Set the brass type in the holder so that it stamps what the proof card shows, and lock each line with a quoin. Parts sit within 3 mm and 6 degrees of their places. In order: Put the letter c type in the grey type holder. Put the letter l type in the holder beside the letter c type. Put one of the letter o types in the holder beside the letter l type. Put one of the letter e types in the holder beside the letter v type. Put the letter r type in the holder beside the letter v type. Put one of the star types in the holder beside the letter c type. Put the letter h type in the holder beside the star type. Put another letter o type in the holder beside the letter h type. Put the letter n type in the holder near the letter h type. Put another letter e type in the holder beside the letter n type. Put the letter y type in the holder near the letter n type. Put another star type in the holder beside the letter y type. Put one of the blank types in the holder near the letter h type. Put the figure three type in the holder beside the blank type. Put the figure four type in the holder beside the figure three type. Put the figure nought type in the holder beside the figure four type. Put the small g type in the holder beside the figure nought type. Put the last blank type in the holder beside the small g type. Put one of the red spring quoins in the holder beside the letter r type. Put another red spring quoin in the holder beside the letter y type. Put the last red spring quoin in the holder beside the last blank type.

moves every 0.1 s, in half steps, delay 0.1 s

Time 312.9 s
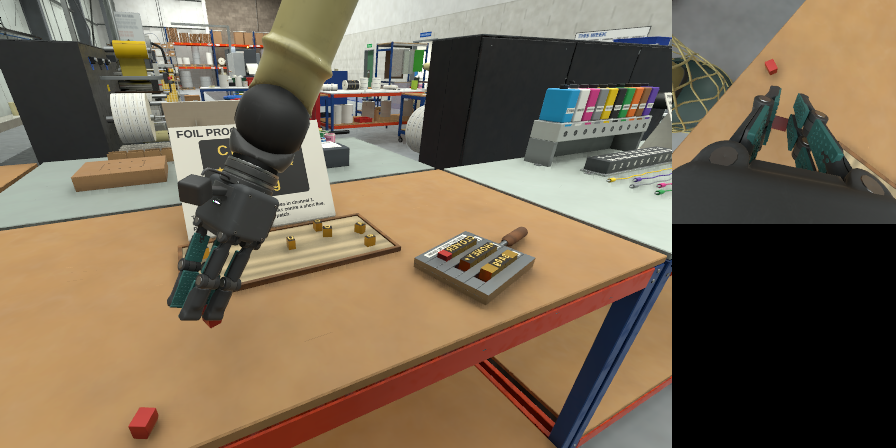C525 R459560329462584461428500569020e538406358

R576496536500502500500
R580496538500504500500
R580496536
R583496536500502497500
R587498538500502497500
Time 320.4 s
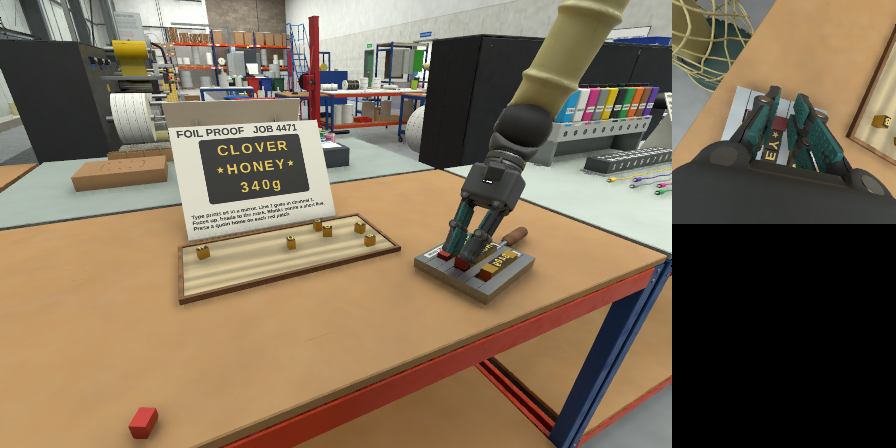C525 R554568372458584465437500578020e609406368

R499506498
R499508498
R500508500
R500506500
R499506498
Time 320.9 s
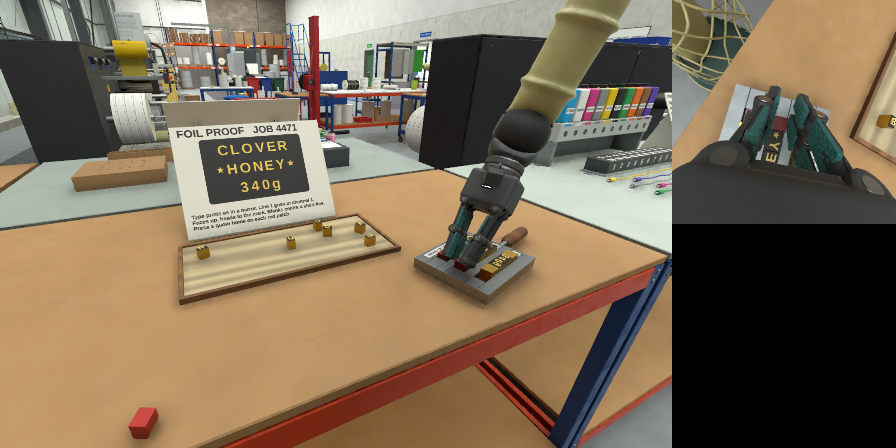C525 R554571372458584465437500578020e609408370

R499506498
R499504498
R499504498
R499504498
R497506500
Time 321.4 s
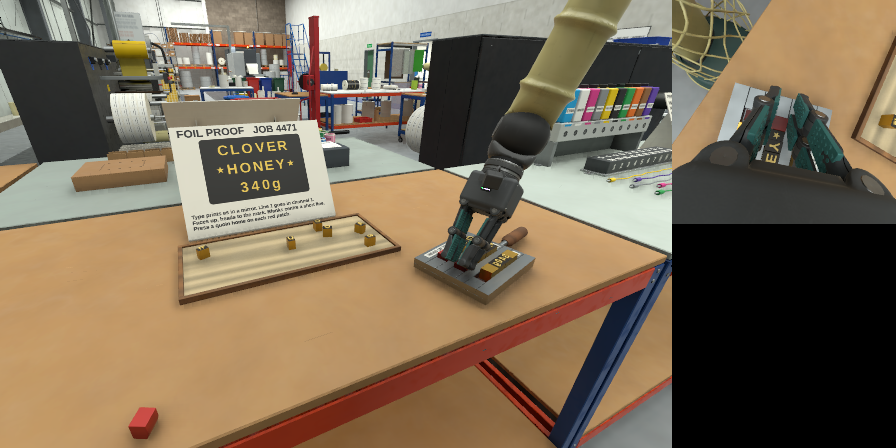C525 R554572372458584466437500578020e609409370

hold
R500500500
R499500498
hold
hold
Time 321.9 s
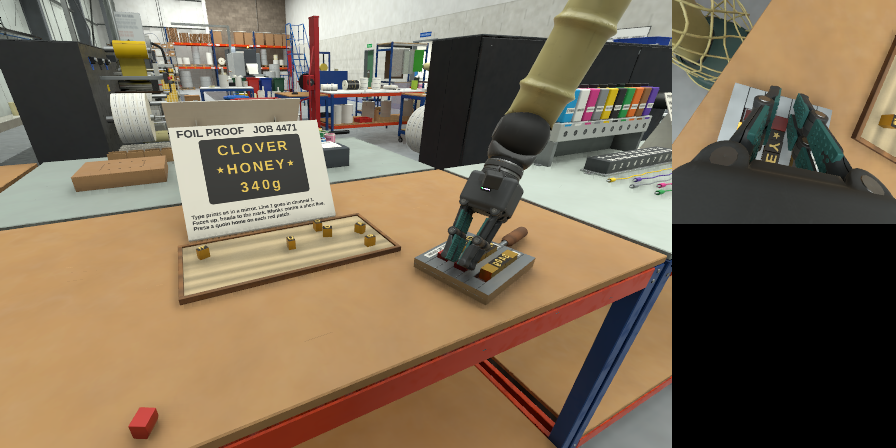C525 R554572372458584465437500578020e609409370

R497500500
hold
hold
hold
hold
R497498500
hold
R499500498
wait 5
R497500500500500500514
R497500500500498500508
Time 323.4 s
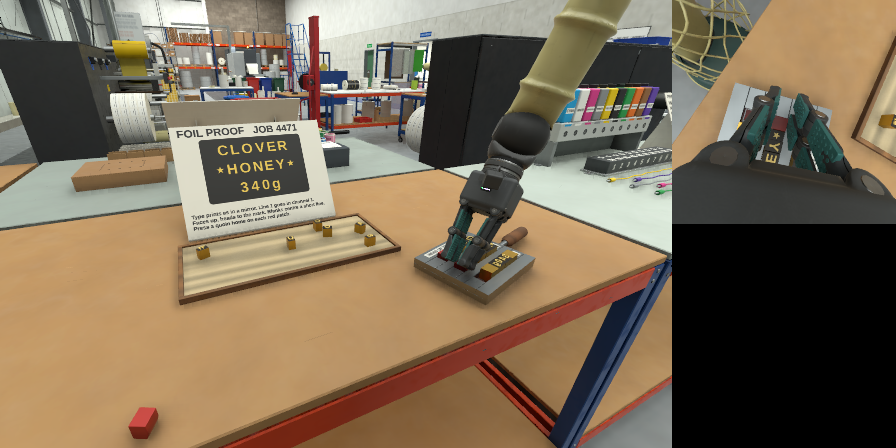C525 R554572372458584465437500578025e609409370

hold
hold
R500498500
R500492500
R499484498
R500472497
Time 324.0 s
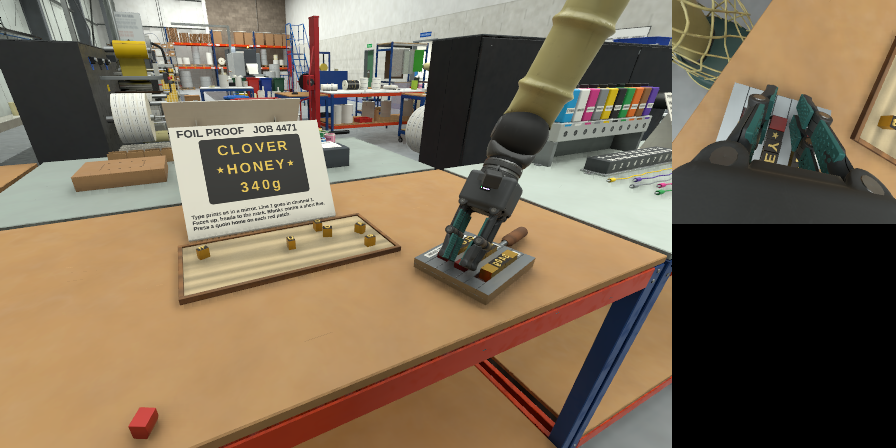C525 R554571373458584465436500577028e609409370

R502464499
R500474500
hold
R500500500
hold
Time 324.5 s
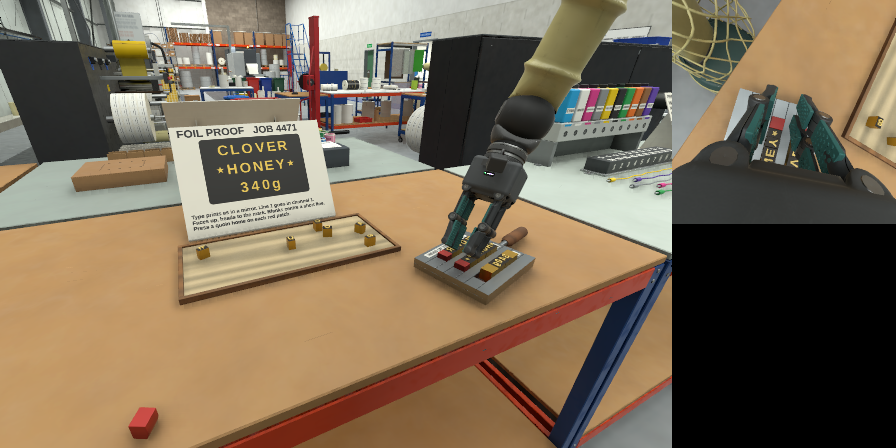C525 R554565372458584465436500577028e608403366

R496498495501502502500
R481494487501504502500
R464490477500506500500
R452488471500508500500
R444488467500510500500
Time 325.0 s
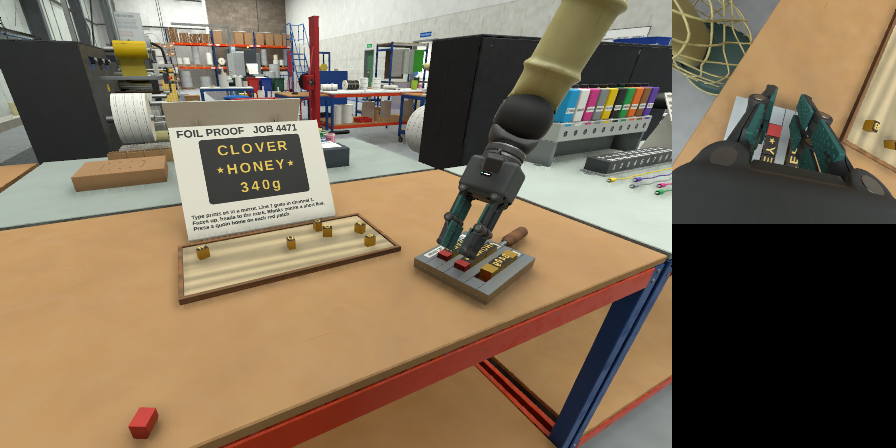C525 R549564369457584467439500579028e608402365

R440488462500512500500
R435490461500514500500
R429492457500514500500
R427492454500514500500
R423492452501514502500
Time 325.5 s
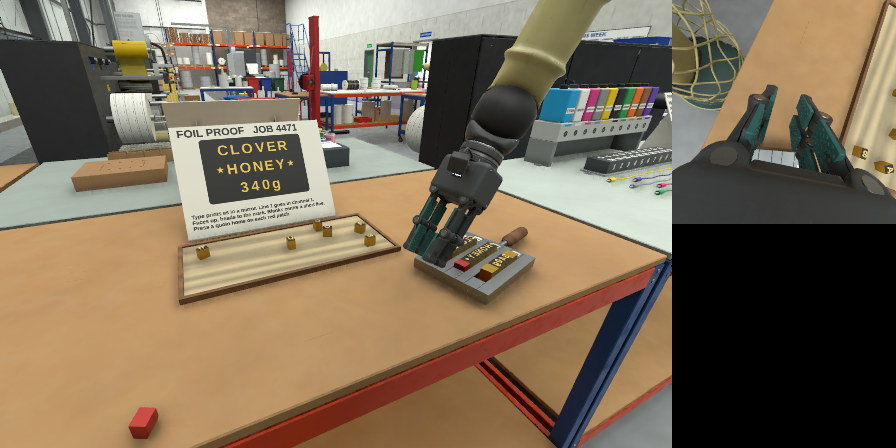C525 R533562360454584472448500585028e604402366

R419494450501516502500
R414496449500516503500
R412496450500516503500
R414496446498516501500
R414496443500518503500
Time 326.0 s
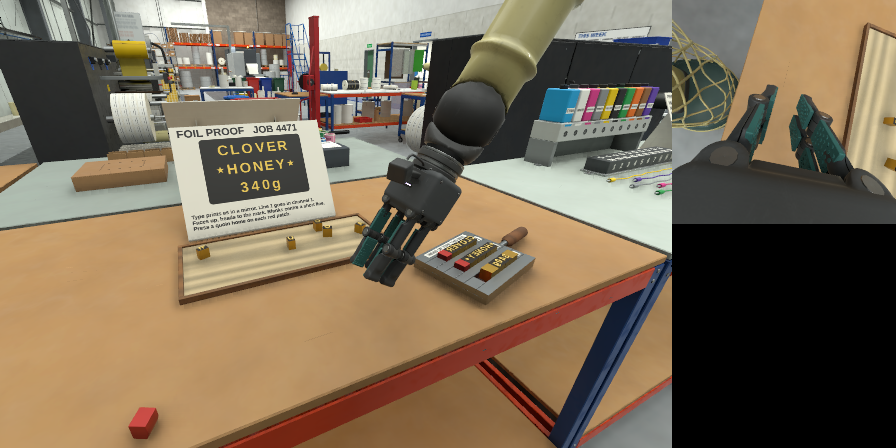C525 R511561346450584479460500592028e601410373

R412498443501518502500
R412500447500518503500
R411502449500516503500e448584548
R414504449500516503500
R415506448500516503500
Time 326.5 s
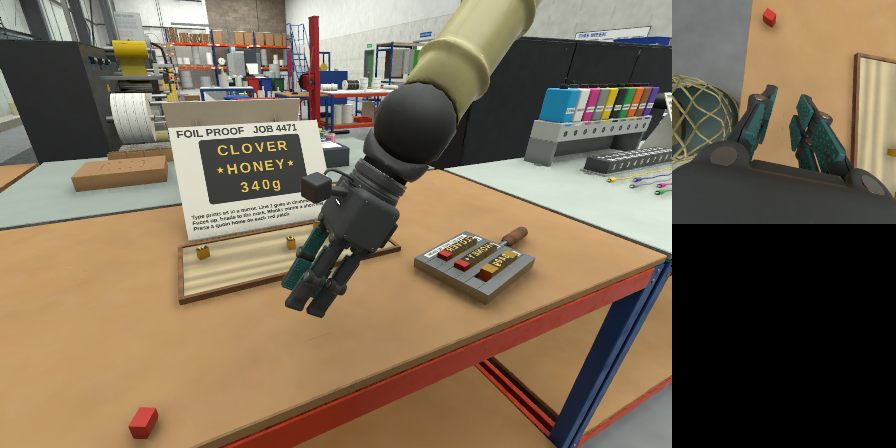C525 R485561330448584488477500597028e586433387

R419508450500516503500
R419508453500516503500
R420508454500514503500
R424508454500514503500
R429510453500514503500
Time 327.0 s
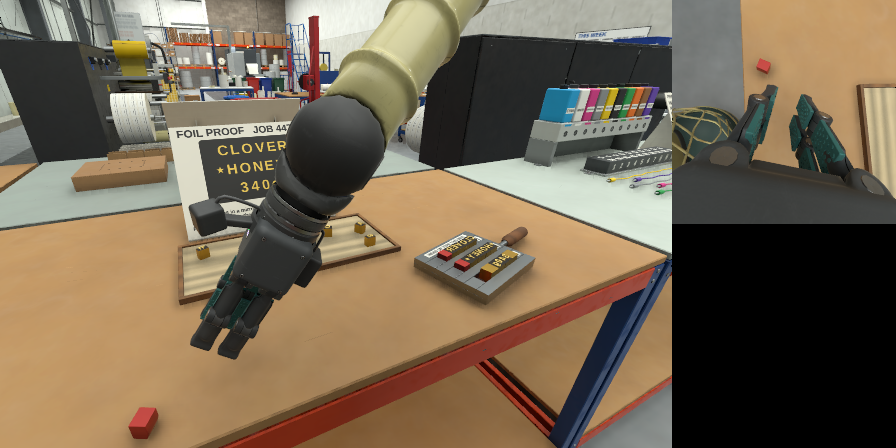C525 R463563316446584495491500600028e560446389

R437512457500512503500
R443512465501510502500
R450512469501508502500
R459514471501508502500
R477514482
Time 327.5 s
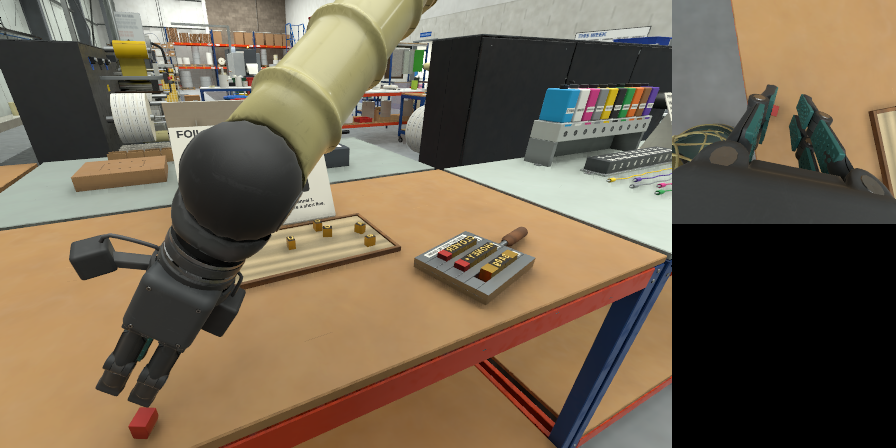C525 R447566306446584501501500600028e539454385

R491512494
R498508501
R501506502
R500504500
hold
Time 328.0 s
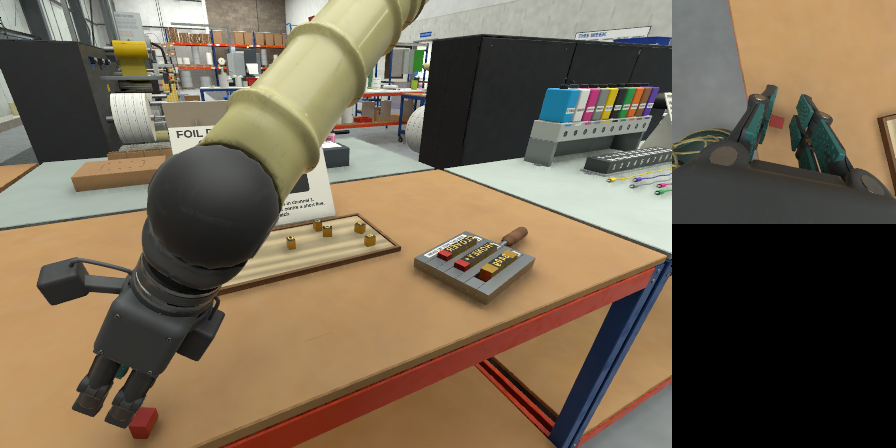C525 R445569305445584502503499600028e537456385

hold
hold
R500506497
R499514496500502500500
R498520497
R497522500
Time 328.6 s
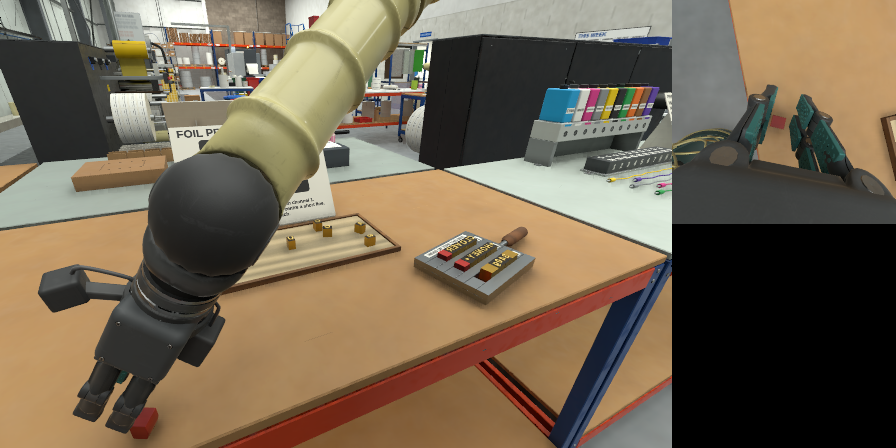C525 R445571304445584502503499600028e536458385

R500520500
R500516500
R500508500
hold
R500500500
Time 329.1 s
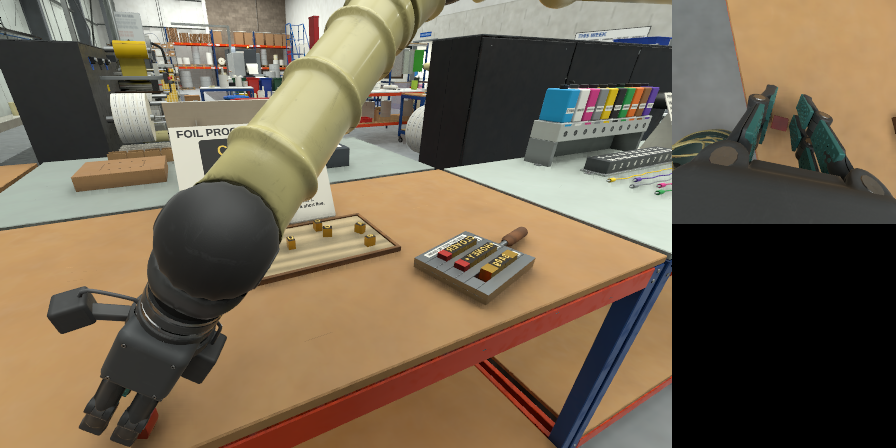C525 R445575304445584502504499600028e535463386

hold
hold
R500502500
R500504500
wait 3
R502500499500500500488
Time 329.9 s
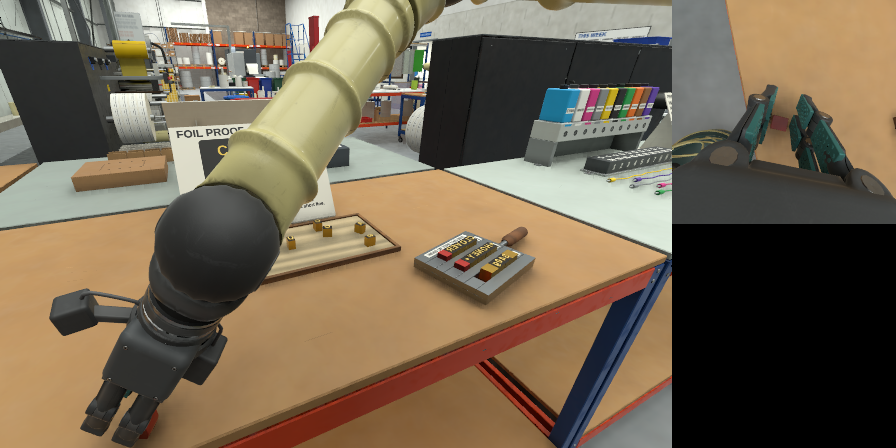C525 R445576305445584502504499600028e535463386

hold
R500500500
hold
hold
R499500498500500500494
hold
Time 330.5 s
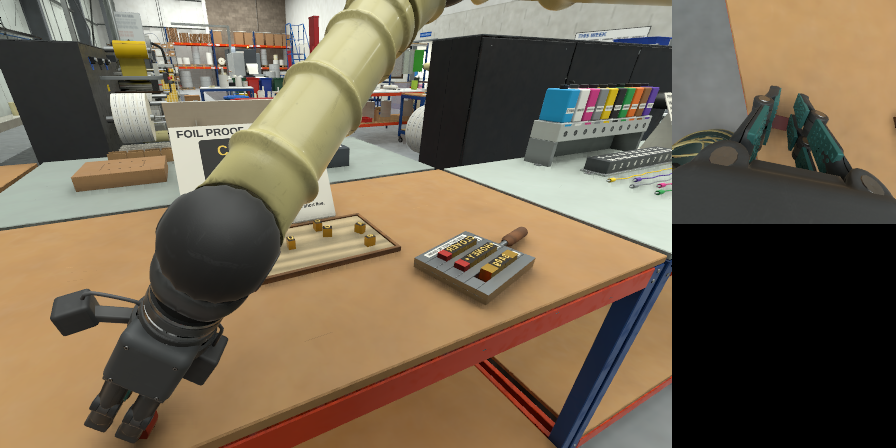C525 R445576305445584502504499600020e535463386

R500500500
hold
R500496500
R500492500
R500484500
R500474500
R500466500
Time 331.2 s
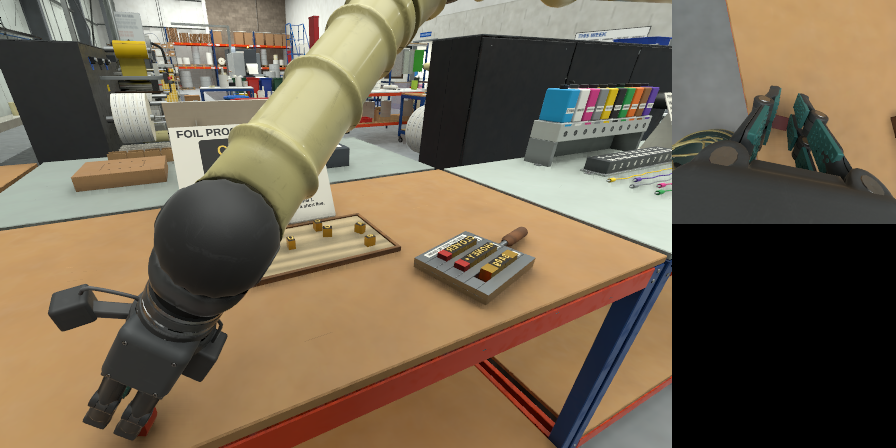C525 R445573305445584502504500600020e536460386

R499462498e506456491
R503462500
R511466505499498498500
R520476510500496500500
R529486516500494500500
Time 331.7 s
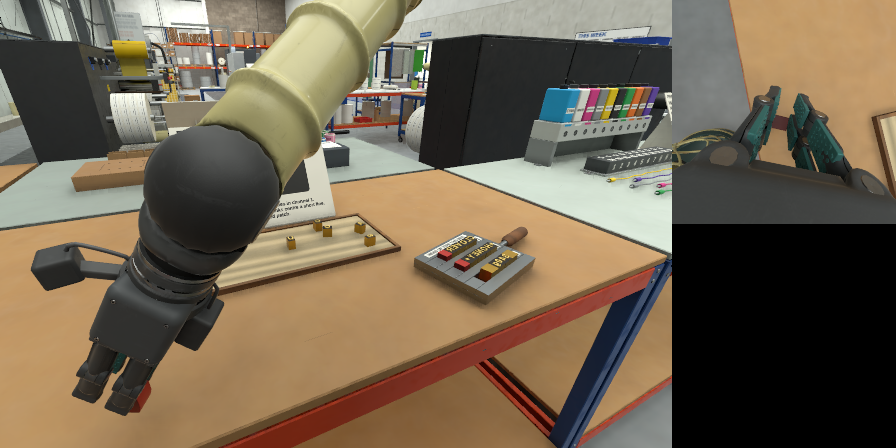C525 R447564305445584502503500600020e541450385

R539492519500492500500
R545494522500492500500
R550494525500492500500
R556492529499490498500
R562492531499488498500
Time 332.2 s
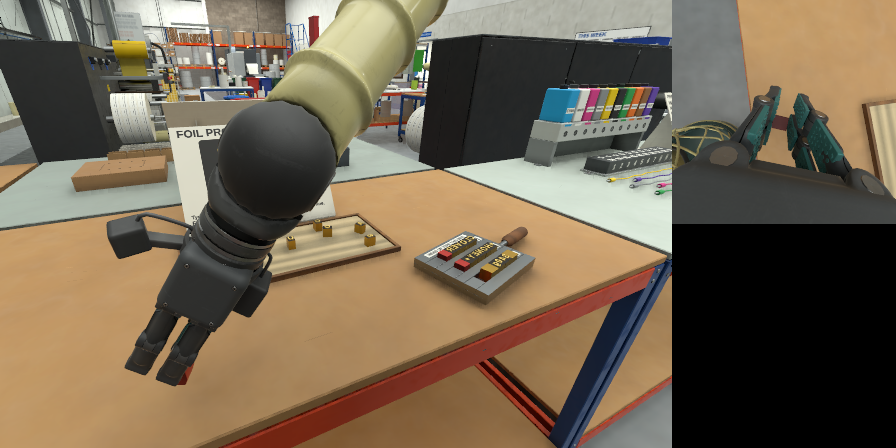C525 R458562312445583498495500600020e558446389

R568492532500488500500
R570494535502488499500
R574494538502486499500
R578494540499486498500
R583496543499486498500
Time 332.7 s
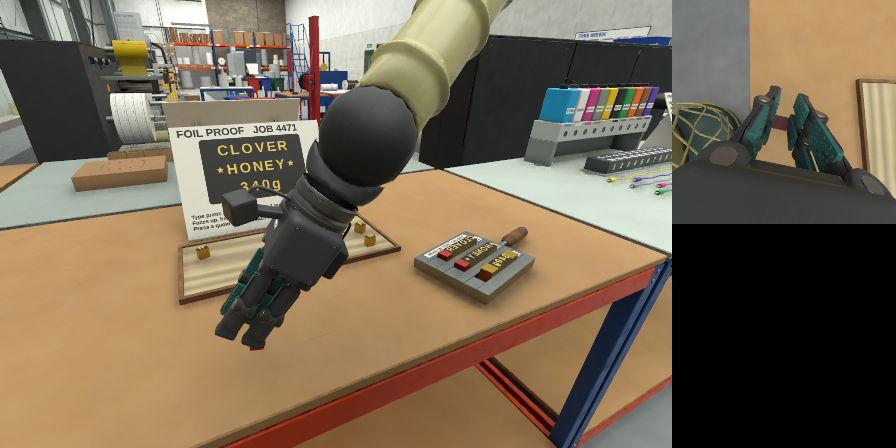C525 R478560321445583491483499599020e585439390

R585496545500484497500
R583498546502484499500
R583498546500484497500
R586498547500484497500
R587498548502486496500
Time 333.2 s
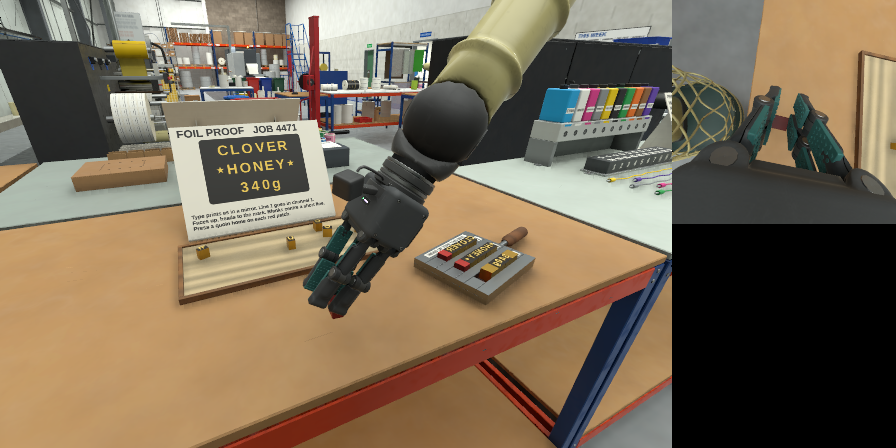C525 R501559334447583482468500595020e607422379

R586500547502486496500
R583500546500484497500
R582502544500484497500
R582502544502484496500e489446461
R581504543502486496500e492460471
